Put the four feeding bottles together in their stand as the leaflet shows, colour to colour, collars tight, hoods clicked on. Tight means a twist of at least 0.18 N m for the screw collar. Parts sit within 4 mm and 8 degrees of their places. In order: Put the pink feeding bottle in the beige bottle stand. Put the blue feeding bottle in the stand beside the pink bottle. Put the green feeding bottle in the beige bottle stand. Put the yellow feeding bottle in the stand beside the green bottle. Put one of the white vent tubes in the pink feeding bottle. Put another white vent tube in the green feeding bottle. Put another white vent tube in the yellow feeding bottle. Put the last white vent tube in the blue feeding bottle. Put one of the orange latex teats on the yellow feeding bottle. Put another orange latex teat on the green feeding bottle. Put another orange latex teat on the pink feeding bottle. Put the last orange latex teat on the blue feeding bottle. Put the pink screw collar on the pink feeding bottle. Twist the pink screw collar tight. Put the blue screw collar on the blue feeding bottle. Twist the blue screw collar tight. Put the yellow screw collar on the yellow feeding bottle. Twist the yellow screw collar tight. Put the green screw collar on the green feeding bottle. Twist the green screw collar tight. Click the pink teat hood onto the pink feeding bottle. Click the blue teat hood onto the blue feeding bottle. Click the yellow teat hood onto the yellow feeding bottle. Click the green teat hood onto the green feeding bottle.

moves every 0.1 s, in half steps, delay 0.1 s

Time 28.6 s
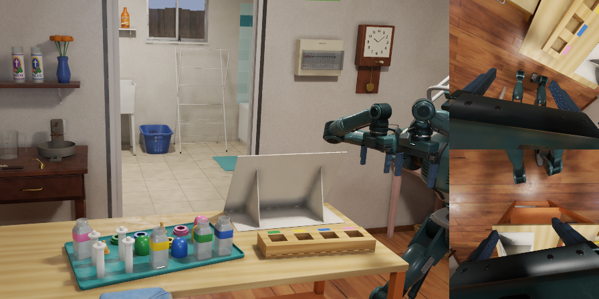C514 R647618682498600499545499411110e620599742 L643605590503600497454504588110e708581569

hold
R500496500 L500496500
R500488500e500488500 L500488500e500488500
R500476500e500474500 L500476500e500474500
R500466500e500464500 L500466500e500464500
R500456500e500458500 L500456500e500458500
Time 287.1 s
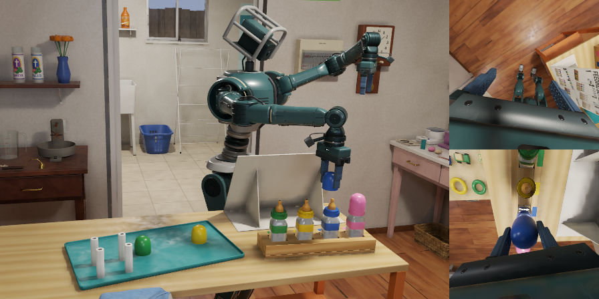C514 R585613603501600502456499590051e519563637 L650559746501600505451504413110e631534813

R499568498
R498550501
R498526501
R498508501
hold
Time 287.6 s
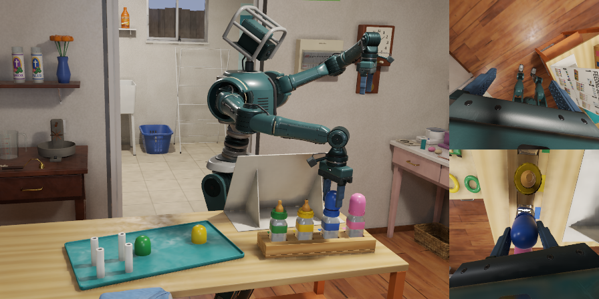C514 R587627604502600501456499590051e520569637 L650559746501600505451504413110e631534813

hold
R501500502
R501502502
R501506502
R501508502
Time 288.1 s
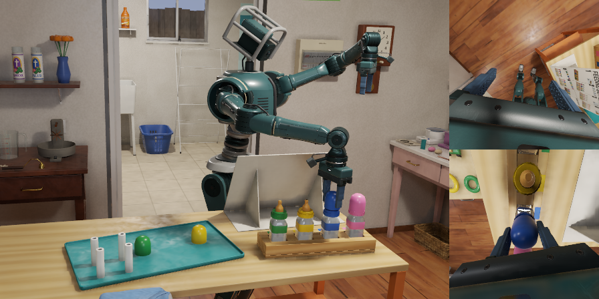C514 R586628604502600501456499590051e520569637 L650559746501600505452504413110e631534813

R500512500
R500514500
R500512500
R500510500
R501510502
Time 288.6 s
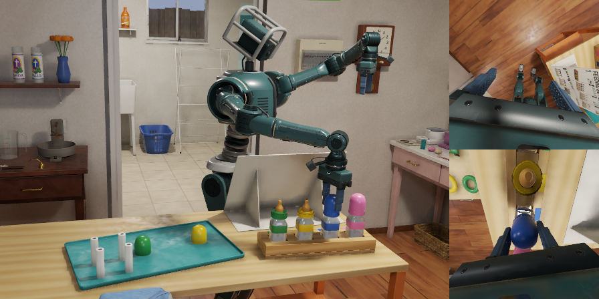C514 R586630604502600501456499590051e520570637 L650559746501600504451504413110e631534813

hold
hold
R502502499
R502494499
R502488499
R500484500
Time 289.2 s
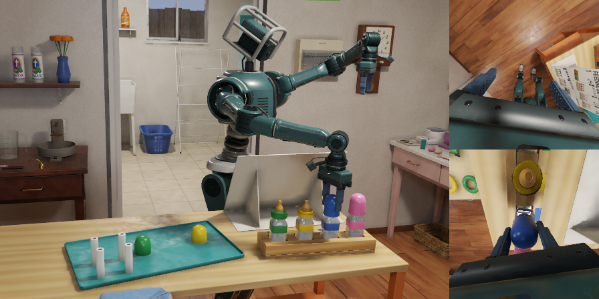C514 R586630604501600501456499590051e521570637 L650559746501600505452504413110e631534813

R500488500
hold
hold
hold
R500506500
R500510500
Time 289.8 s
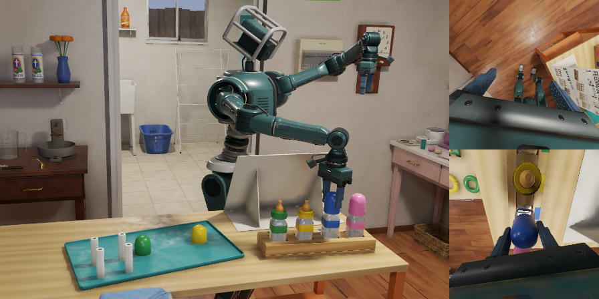C514 R586628604501600502456499590051e520569637 L650559746501600505452504413110e631534813

R500510500
R500508500
hold
hold
hold
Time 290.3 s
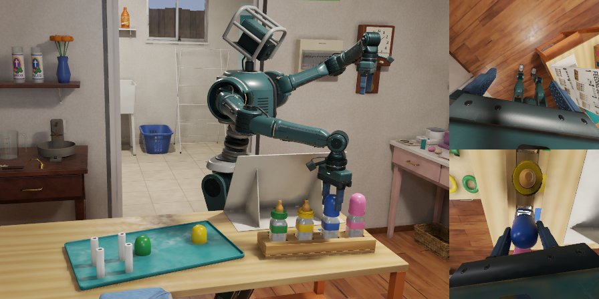C514 R586630604502600501456499590051e520570637 L650559746501600505451504413110e631534813

R500500500500500500514
hold
hold
hold
R501488502
R503466501
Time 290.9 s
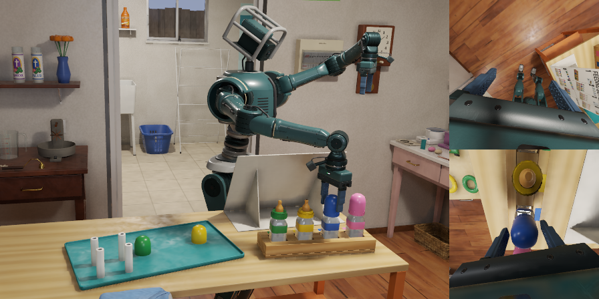C514 R586630604502600501456499590065e520570637 L650559746501600505451504413110e631534813

R501438502
R497412503
R475404502
R443412501e442464493
R411428501e414472492
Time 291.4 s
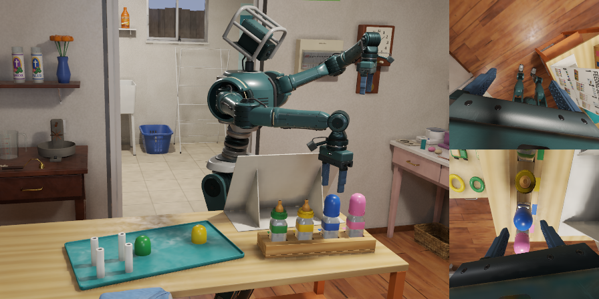C514 R585612605502600501456500590065e517563637 L650559746501600505452504413110e631534813

R388450501
R375470501
R371488501
R369498501
R370500503
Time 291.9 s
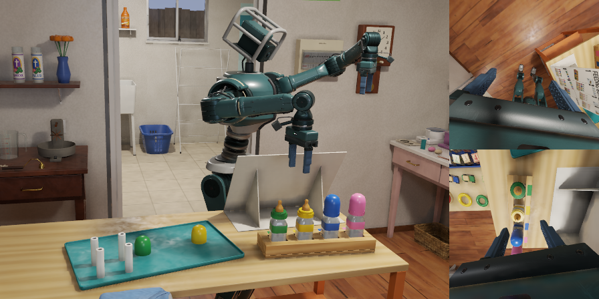C514 R554600605502600501456500590065e488561637 L650559746501600504451504413110e631535812

R370500505
R371500507
R372504504
R374510502
R379526504
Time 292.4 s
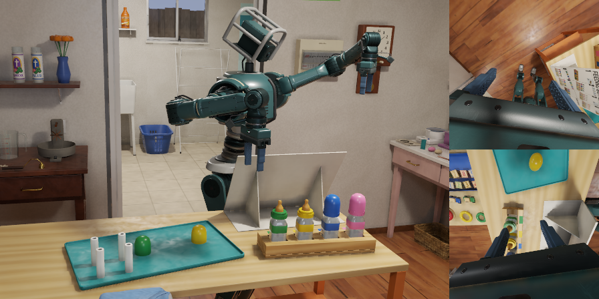C514 R519600607502600501456500590065e460566649 L650559746501600504451504413110e631535812

R383544505
R395566503e443516562
R409588500e454518556
R432602499e468512543
R448610497e480512528
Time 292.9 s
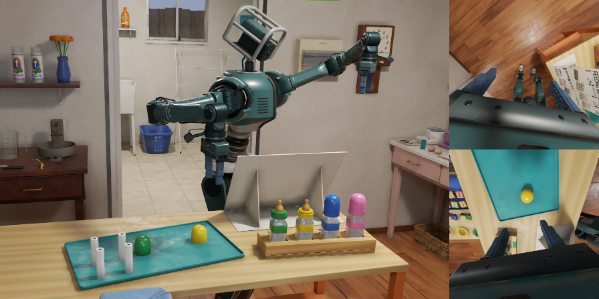C514 R489615608502600502456500590065e442570667 L650559746501600504452504413110e631534812

R468606499e492510513
R479598501e498510505
R492580503e503506497
R496558501
R500532500
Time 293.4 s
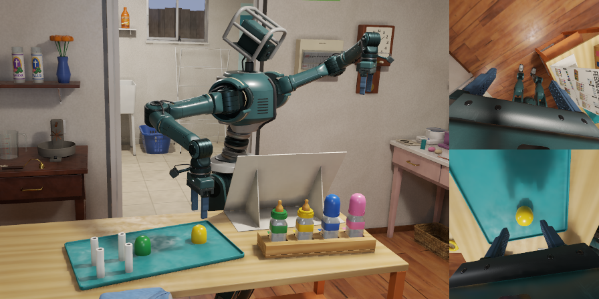C514 R480642608501600502456499590065e440573670 L650559746501600505452504413110e631534812

R501512502
R501502502
hold
hold
R500518500
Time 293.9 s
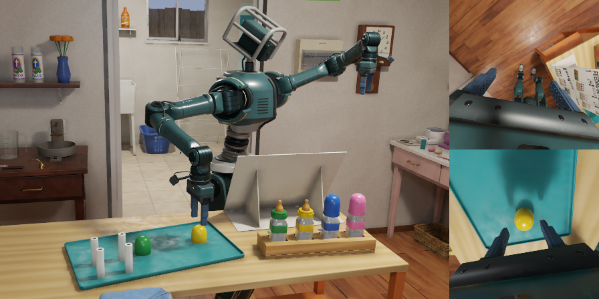C514 R480647608502600501456499590065e440573669 L650559746501600504451504413110e631534812

R503538501
R503552501e511510488
R502556499e512512487
R499548498
R497532499
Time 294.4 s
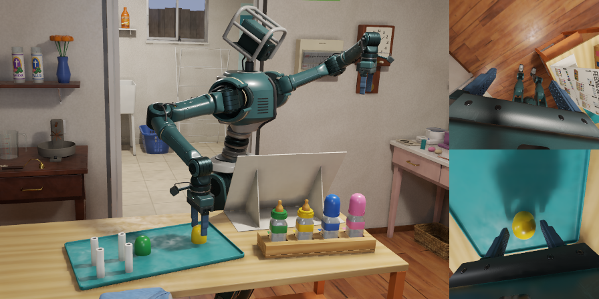C514 R480657608502600502456499590065e443574667 L650559746501600505451504413110e631534813

R500516500
hold
hold
R500498500500498500475
hold
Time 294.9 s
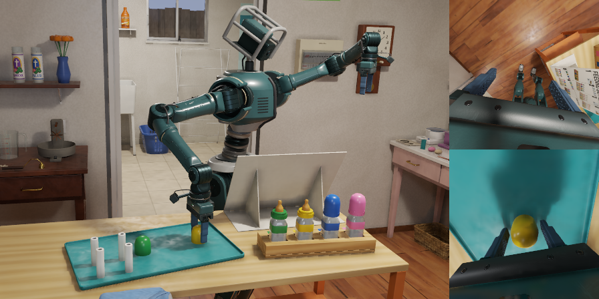C514 R480662608502600501456499590065e444575665 L650559746501600505452504413110e631534813

hold
hold
hold
hold
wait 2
R506476500
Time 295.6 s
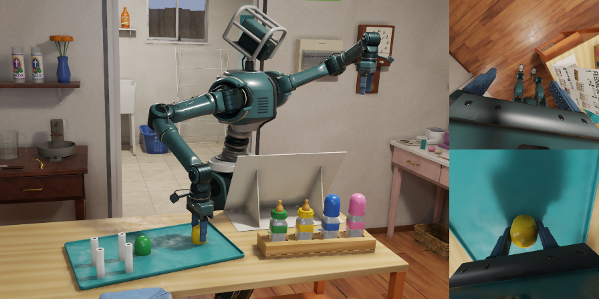C514 R480662608502600501455499589051e444575665 L650559746501600505452504413110e631534813

R519448500
R544424499e498494501
R569412497e510496486
R588412490e527492467
R600418488e539488454
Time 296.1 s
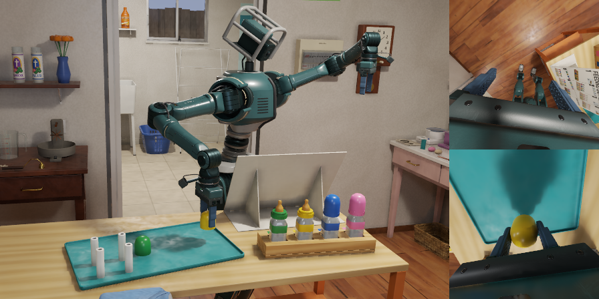C514 R489646608502600501455500589051e444573665 L650559747501600505451504413110e631534812

R609424490e553484445
R614426494e562482442
R618426493e574476440
R618434491
R621436487
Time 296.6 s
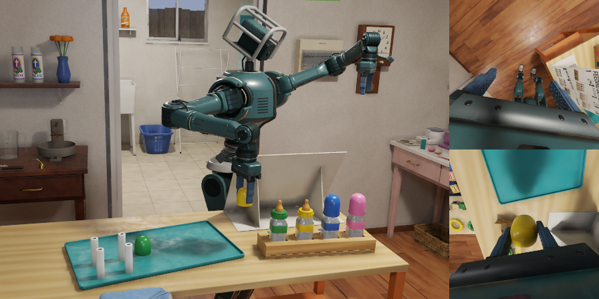C514 R519625605501600501455499589051e459569650 L650559746501600505452504413110e631534813

R621442487
R623452489
R623464489
R605490491
R582520492
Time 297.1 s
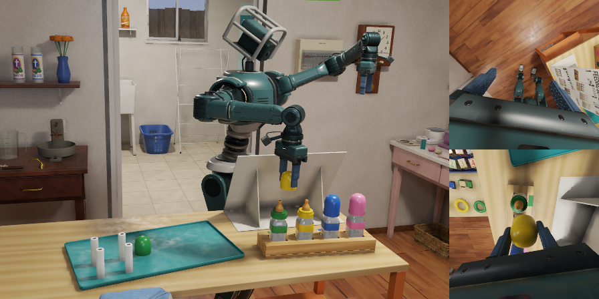C514 R553610601501600502455499590051e488559637 L650559746501600505451504413110e631534813

R547554494
R516574498
R502568499
R500548500
R498524501
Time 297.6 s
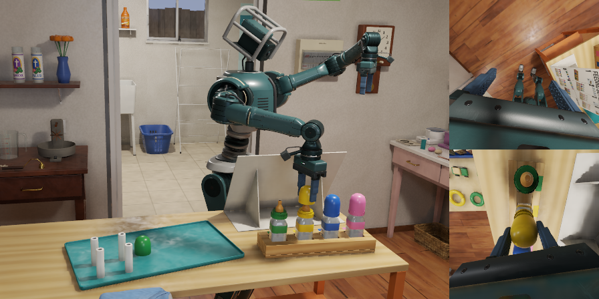C514 R565623600501600502455499589051e500561636 L650559746501600505451504413110e631534813

hold
hold
R499500498
hold
hold
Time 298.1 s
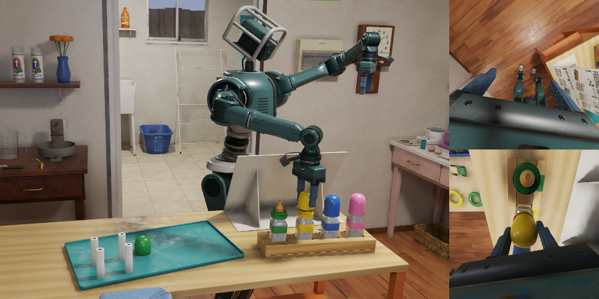C514 R565626600502600501455499589051e500562636 L650559746501600504451504413110e631534813

R500504500
R500506500
R500508500
R500510500
R500512500
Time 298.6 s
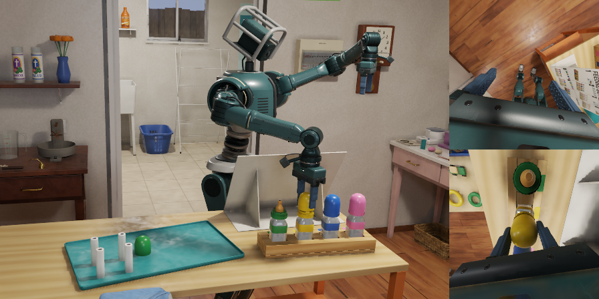C514 R565628600501600502455499589051e501562636 L650559746501600505451504413110e631534813

R502514499
R502516499
R500514500
R500512500
hold
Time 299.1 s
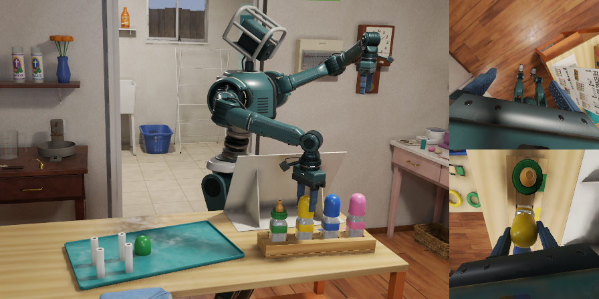C514 R565630600501600501455499589051e501563636 L650559747501600504451504413110e631534812

hold
R500504500
R499496498e496490501 Le499500498
R499490498
R500484500
hold
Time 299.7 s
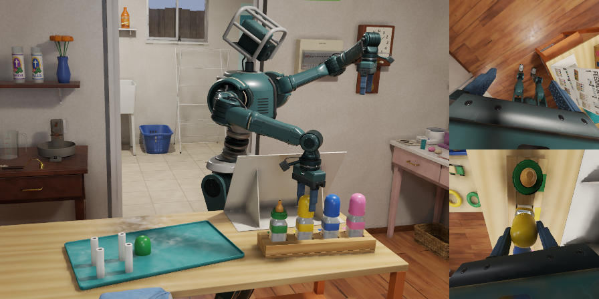C514 R565630600501600502455499589051e501562636 L650559746501600505451504413110e631534812

R498496501
hold
R500498500
R500500500
R500506500
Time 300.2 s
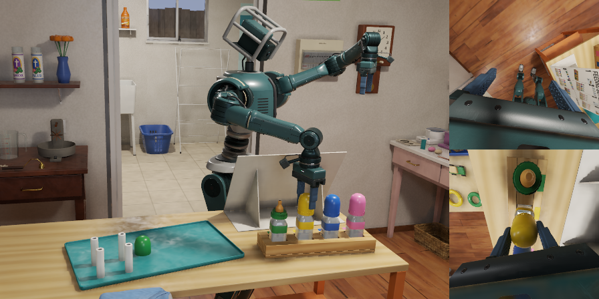C514 R565628600502600502455499589051e501562636 L650559746501600505451504413110e631534812

R500512500
R500510500
R500508500
hold
hold
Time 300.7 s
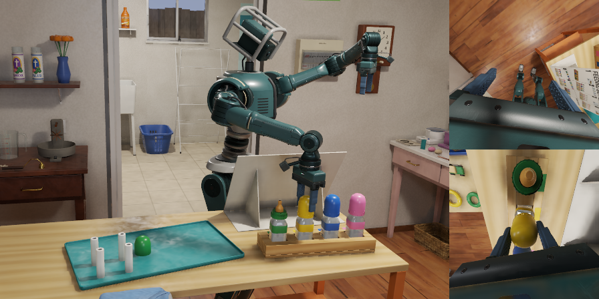C514 R565630600502600502455499589051e501562636 L650559746501600505451504413110e631534812

hold
hold
R500502500500500500515
hold
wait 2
R500494500
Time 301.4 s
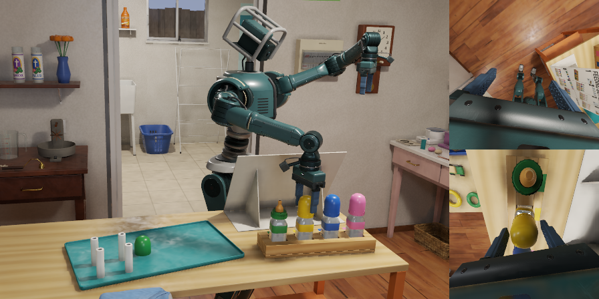C514 R565630600502600501455499589066e501562636 L650559746501600505452504413110e631534812

R500476500
R500454500
R500438500
R496434499
R471450497
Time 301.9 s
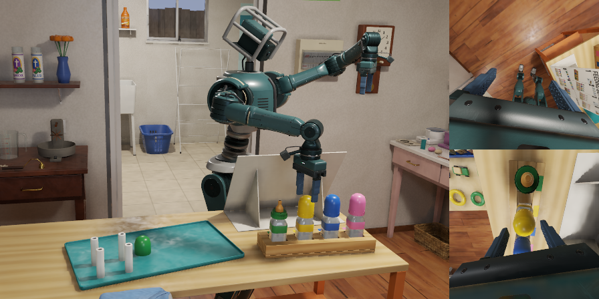C514 R565620600502600501455500589066e500560636 L650559746501600505452504413110e631534812

R442476493
R411498489
R387512487
R378520484
R379524481
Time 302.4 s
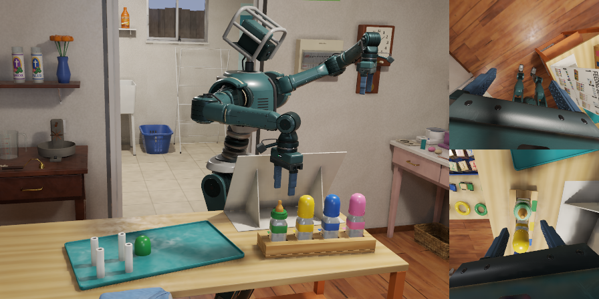C514 R543616598502600501455500589066e483561638 L650559746501600504451504413110e631534812

R380528483
R378530484
R378530484
R375530482e439524543
R376528484e445526543
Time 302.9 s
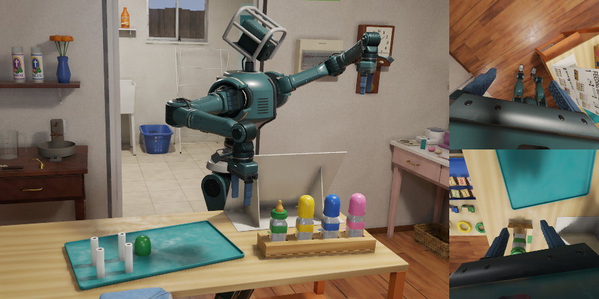C514 R509624593502600501455500589066e461567649 L650559746501600504451504413110e631534812

R379526487
R376530486
R373532483
R375532482e474512528
R378532485e481514524
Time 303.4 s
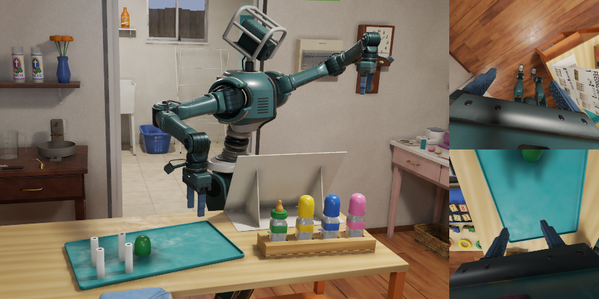C514 R474632589502600502455499589066e448571660 L650559746501600504452504413110e631534813

R381534487e489512517
R385538487e498508505
R399540489e506510494
R419536488e514510487
R445534489
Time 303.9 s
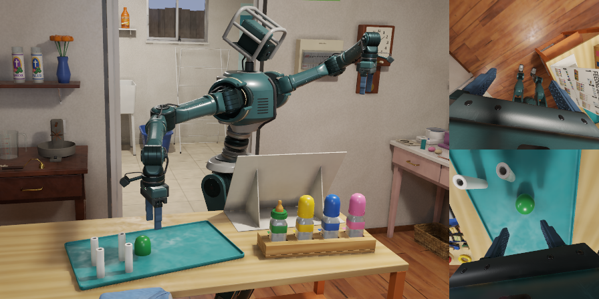C514 R444642586502600502455499589066e446575662 L650559746501600504451504413110e631534812

R468528494
R489516498
R497504499
hold
hold
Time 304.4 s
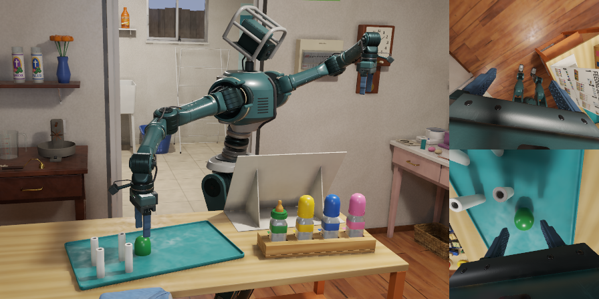C514 R438647585502600502455499589066e449577659 L650559746501600505452504413110e631534813

R502518499
R499538498
R499552498
R499554498e520534491
R497544499e517534494
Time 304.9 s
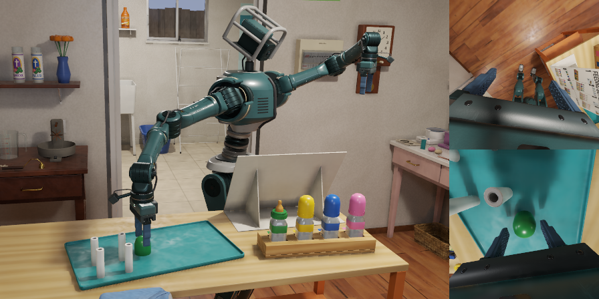C514 R438656585502600502455499589066e452579657 L650559746501600504452504413110e631534813

R499532503e512526498
R499514503
hold
hold
R500502500500500500475
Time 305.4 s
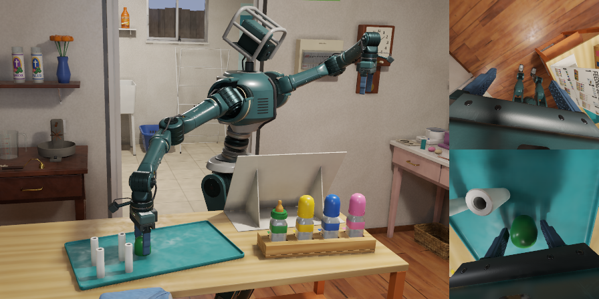C514 R437662585502600501455499589066e455585657 L650559746501600504451504413110e631534812

hold
hold
hold
hold
hold
R515478501
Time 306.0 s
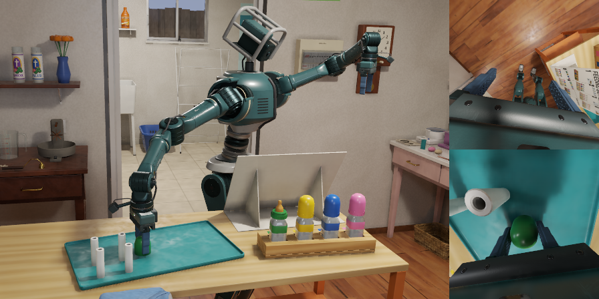C514 R437662585502600501455499589051e455585657 L650559746501600505452504413110e631534812

R537456504
R572442511
R602438513e472476523
R615438515e484486514
R620442517e496486501
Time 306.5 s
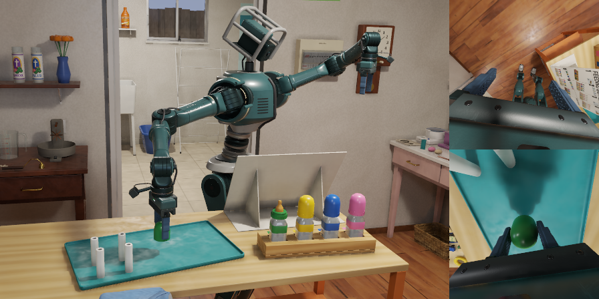C514 R455648587501600501455500589051e448578661 L650559747501600505452504413110e631534812

R622446516e507486491
R624448514e518486479
R622448515e526488472
R624444514e534484465
R624446514e541480460
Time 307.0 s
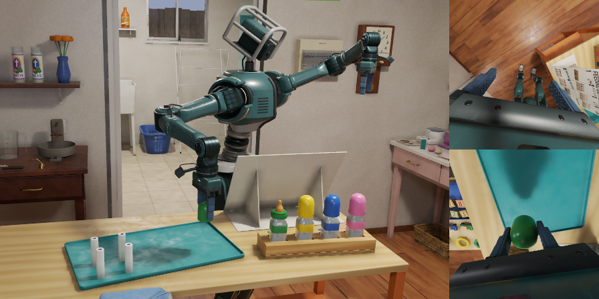C514 R489633591501600501455500590051e450574658 L650559746501600505452504413110e631534813

R620450515
R624450514
R623450512
R623454512
R614462511
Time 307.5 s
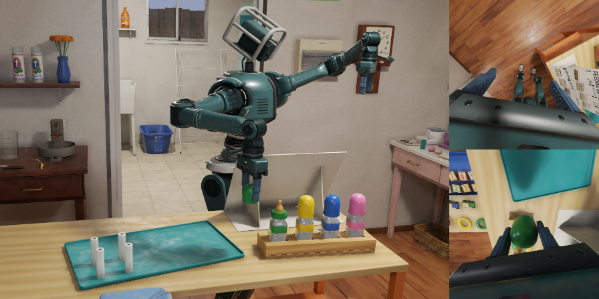C514 R523619595501600501455499589051e465567646 L650559746501600505451504413110e631534812

R596476509
R574496506e555474483
R542528504
R516554503
R501560502
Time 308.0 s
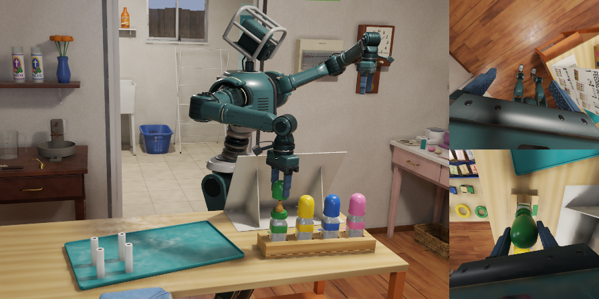C514 R543619597501600502455499590051e482560639 L650559747501600505452504413110e631534813

R498546501
R496526499
hold
hold
hold
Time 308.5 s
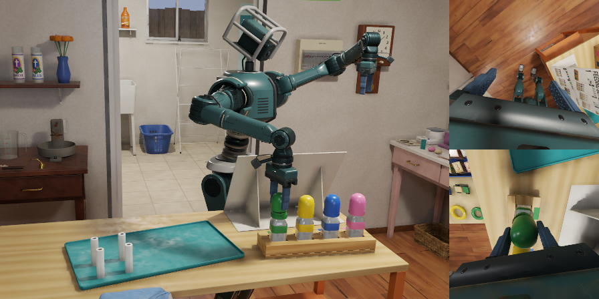C514 R543628597502600502455499589051e482562639 L650559746501600505452504413110e631534813

R502500499
R504502499
R504504499
R501508497
R499512498
R500514500
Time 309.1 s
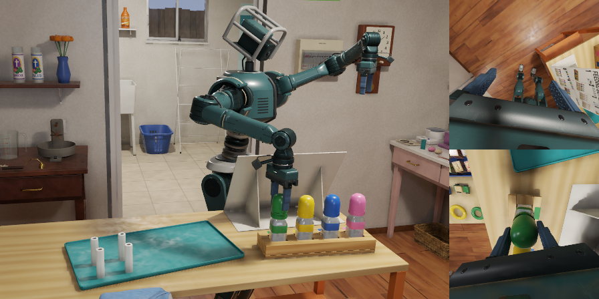C514 R543629596502600502455499589051e483562638 L650559746501600505451504413110e631534813

R500512500
R499512498
R499510498
hold
hold
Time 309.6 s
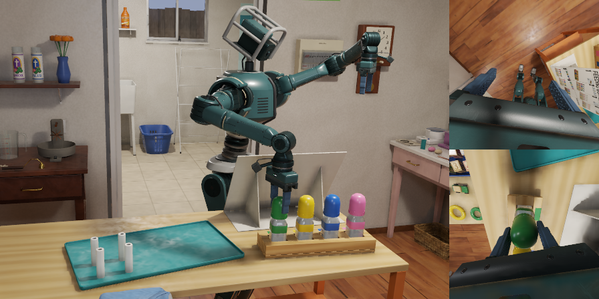C514 R543631596502600502455499589051e484562638 L650559747501600504451504413110e631534813

R500502500
R500496500
R502490499
R502486499
R500488500
hold
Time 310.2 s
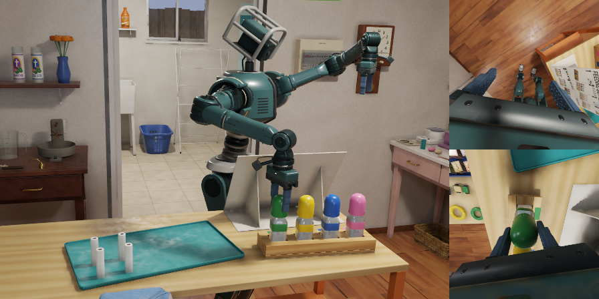C514 R543629596501600502455499589051e483562638 L650559746501600505452504413110e631534813

hold
hold
R500506500
R502510499
R502510499
R500508500
